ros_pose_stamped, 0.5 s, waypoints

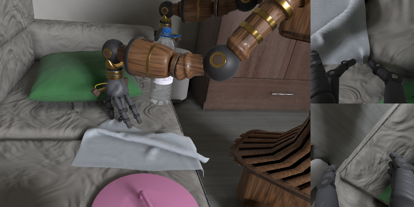R 671 17 100, 0 0 -100, 0 100 0, 126, tips 0 -75 145, 23 74 147, 0 74 147, -23 74 147. L 524 477 22, -7 0 -100, 99 -11 -7, 30, tips 0 24 145, 23 -101 130, 0 -23 147, -23 -100 131. Camera -64 1067 514, 52 -72 -46, -78 -61 9
right_pose: {position: {x: 0.6712, y: 0.0170, z: 0.0997}, orientation: {x: 0.000, y: -1.000, z: 0.000, w: 0.000}}
right_gripper: {position: 0.1261}
right_thumb: {thumb_x: 0.0000, thumb_y: -0.0753, thumb_z: 0.1451}
right_index: {index_x: 0.0230, index_y: 0.0736, index_z: 0.1467}
right_middle: {middle_x: 0.0000, middle_y: 0.0736, middle_z: 0.1467}
right_ring: {ring_x: -0.0230, ring_y: 0.0736, ring_z: 0.1467}
left_pose: {position: {x: 0.5242, y: 0.4767, z: 0.0219}, orientation: {x: -0.744, y: -0.667, z: 0.025, w: 0.023}}
left_gripper: {position: 0.0298}
left_thumb: {thumb_x: 0.0000, thumb_y: 0.0245, thumb_z: 0.1448}
left_index: {index_x: 0.0230, index_y: -0.1014, index_z: 0.1304}
left_middle: {middle_x: 0.0000, middle_y: -0.0230, middle_z: 0.1468}
left_ring: {ring_x: -0.0230, ring_y: -0.1004, ring_z: 0.1312}

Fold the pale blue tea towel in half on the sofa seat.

right_pose: {position: {x: 0.6712, y: 0.0170, z: 0.0998}, orientation: {x: 0.000, y: -1.000, z: 0.000, w: 0.000}}
left_pose: {position: {x: 0.5250, y: 0.4767, z: 0.0168}, orientation: {x: -0.744, y: -0.667, z: 0.023, w: 0.023}}
left_gripper: {position: 0.0300}
left_thumb: {thumb_x: 0.0000, thumb_y: 0.0255, thumb_z: 0.1445}
left_index: {index_x: 0.0230, index_y: -0.1024, index_z: 0.1295}
left_middle: {middle_x: 0.0000, middle_y: -0.0242, middle_z: 0.1468}
left_ring: {ring_x: -0.0230, ring_y: -0.1039, ring_z: 0.1276}
